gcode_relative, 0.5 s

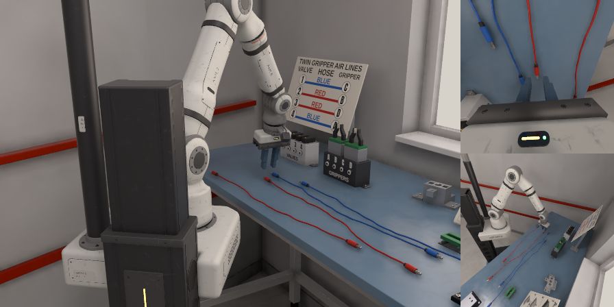R 519 -156 62, 21 15 -97, -57 82 0, 24. Base. Camera -984 -328 539, 94 19 -28, 19 -98 -2

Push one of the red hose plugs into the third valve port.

G91 G1 X-0.5 Y-0.9 Z-10.2
